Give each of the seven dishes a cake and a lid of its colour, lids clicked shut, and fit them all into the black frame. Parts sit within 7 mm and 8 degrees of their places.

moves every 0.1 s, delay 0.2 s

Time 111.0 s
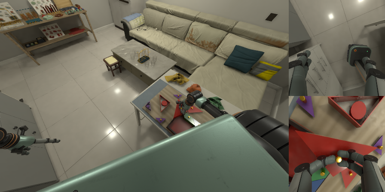C556 R575691336498599512520489597002t500490628i512509631m488508630e613606259 L355654267502600501593498536126t500575645i512426647m488426647e369579190 E480556

R496499471499515500500
R499499487
R500499495500503500500
hold
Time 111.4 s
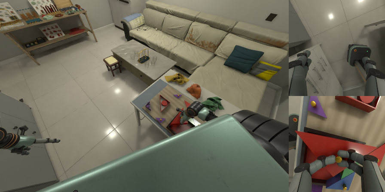C556 R573691320501599511547490588002t500490628i512509631m488508630e615603251 L355654267502600501593498536126t500575645i512426647m488426647e370580191 E480556

hold
hold
hold
hold
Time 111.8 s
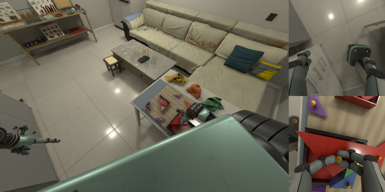C556 R573692320501599511548490587002t500490628i512509631m488508630e615603251 L355654267502600501593498536126t500575645i512426647m488426647e370580190 E480556

R500498499
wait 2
R502501499502499502500
R503504498503499504500
R503505498
R501505499
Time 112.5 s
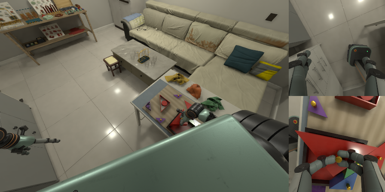C556 R574693320499599513547489587002t500490628i512509631m488508630e617602251 L355654267502600501593498536126t500575645i512426647m488426647e370580190 E480556

R500506499501500500500
R500506499
R500503499
hold
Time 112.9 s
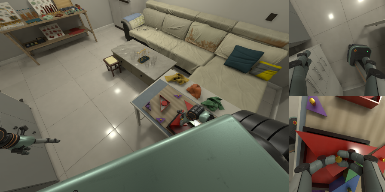C556 R574696320498599514547489587002t500490628i512509631m488508630e614604249 L355654267502600501593498536126t500575645i512426647m488426647e369580190 E480556

hold
R501504500
R500509501501500500500
R499510501
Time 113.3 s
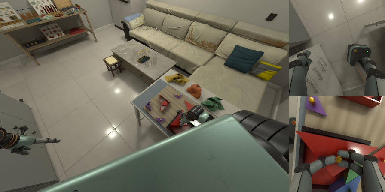C556 R574697320498599514547489587002t500490628i512509631m488508630e613605248 L355654267502600501593498536126t500575645i512426647m488426647e369580190 E480556

R499509501
R500509500
R501510499m500494497
R501506499t500504497i500496496m500497498
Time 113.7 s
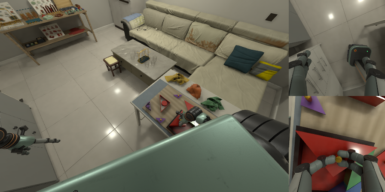C556 R574702321498599515547488587002t500490628i512509631m488508630e609610247 L355654267502600501593498536126t500575645i512426647m488426647e370580190 E480556

Rt500497500i500504499m500505500
Rt500492502i500508500m500510501
Rt500491503i500508501m500510502
R502502499t500490504i500508501m500510503
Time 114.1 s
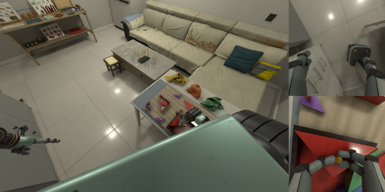C556 R574703321498599515547488587005t500489627i512512630m488510628e608611247 L355654267502600501593497536126t500575645i512426647m488426647e370580191 E480556

Rt500490504i500504500m500507502
Rt500490504i500501500m500506502
R501501497t500487505i500502500m500508502
R501498497t500483506i500505500m500511502
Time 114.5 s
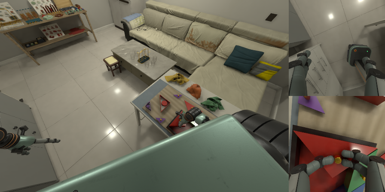C556 R574703321498599515547488587018t500484627i512519630m488518630e608610247 L355654267502600501593498536126t500575645i512426647m488426647e370580190 E480556

R502493497t500483505m500508501
R502486497t500486503m500501499
R502481498
R501486498t500505498m500497499
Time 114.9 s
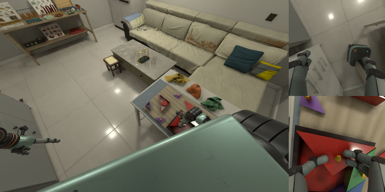C556 R574700321498599515547488587041t500467632i512523631m488527631e611608247 L355654267502600501593498536126t500575645i512426647m488426647e370580190 E480556

Rt500509498m500498500
Rt500509498
hold
R499500500t500504500i500496500m500496500
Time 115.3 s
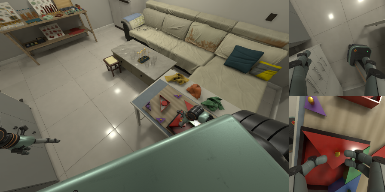C556 R574697320498599515547488587034t500473630i512523631m488524631e614604249 L355654267502600501593498536126t500575645i512426647m488426647e370580190 E480556

R493500501t500503500i500495500m500495500
R485499501499500499500t500503500i500495500m500495500
R471499503498499498500t500503500i500496500m500496500
R457499506497500498500t500504500m500497500
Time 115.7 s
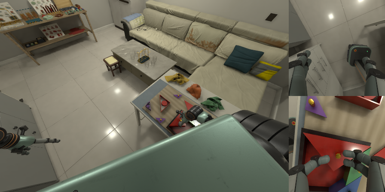C556 R571697321498599514547488587026t500476630i512519631m488520631e611608248 L355654267502600501593498536126t500575645i512426647m488426647e369580190 E480556

R448499507496500498500
R443501507496500497500t500500499
R445509506496500497500t500502498i500497499m500497499
R449516505496500498500t500500499i500499500m500499500
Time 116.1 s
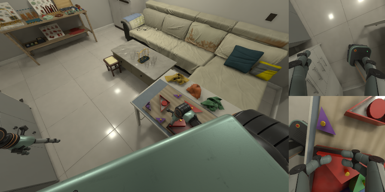C556 R551697323501600510547491588021t500480630i512517631m488518631e584626245 L355654267502600501593498536126t500575645i512426647m488426647e370580190 E480556

R463519503497500499500t500503499i500497499m500497499
R478517502499500499500t500501501i500501500m500501500
R491510500
R499503499500500500500
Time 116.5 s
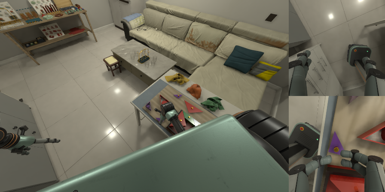C556 R535704325504600505546494588017t500481628i512515630m488516630e561632247 L355655267502600501593497536126t500575645i512426647m488426647e370580190 E480556

hold
hold
hold
hold
